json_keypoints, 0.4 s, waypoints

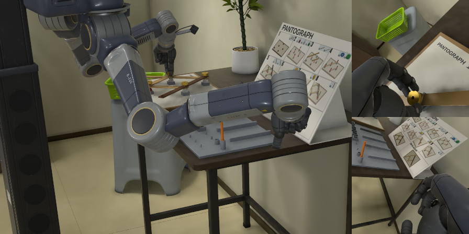R 360 -522 133, 6 30 -95, 70 67 26, 16, tips 18 25 107, 17 69 107, 6 43 74, -10 40 66, -22 39 60. L 538 428 65, 0 0 -100, -30 -95 0, 17, tips 15 -29 124, 24 -61 125, 6 -61 125, -10 -40 59, -21 -40 54. Base. Camera -366 -1539 629, 40 86 -33, 90 -44 -6
{"right": {"points": [352.5, -558.5, 247.6, 347.2, -534.2, 128.9, 372.3, -510.3, 138.0], "thumb": [17.6, 25.0, 106.7], "index": [17.5, 68.5, 107.4], "middle": [5.7, 43.2, 74.3], "ring": [-9.8, 39.7, 65.6], "little": [-21.7, 38.6, 60.0]}, "left": {"points": [538.4, 427.9, 185.1, 533.0, 410.2, 65.1, 543.9, 445.1, 65.0], "thumb": [15.3, -29.2, 123.9], "index": [23.8, -60.8, 125.4], "middle": [5.8, -60.7, 125.1], "ring": [-9.8, -40.1, 59.0], "little": [-21.2, -40.1, 53.6]}, "base": [0.0, 0.0, 0.000]}

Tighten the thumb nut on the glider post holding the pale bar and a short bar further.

{"right": {"points": [352.4, -558.4, 247.6, 347.0, -534.7, 128.7, 372.3, -510.6, 137.8], "thumb": [17.6, 24.9, 106.7], "index": [17.3, 68.3, 108.2], "middle": [5.7, 43.2, 74.4], "ring": [-9.9, 39.7, 64.9], "little": [-21.2, 39.3, 59.6]}, "left": {"points": [538.7, 426.9, 185.9, 531.1, 419.0, 65.9, 545.6, 435.3, 65.9], "thumb": [17.4, -53.8, 115.5], "index": [21.7, -49.2, 121.5], "middle": [5.4, -49.0, 120.4], "ring": [-9.8, -40.6, 57.9], "little": [-21.3, -41.3, 51.2]}, "base": [-0.1, 0.5, 0.000]}
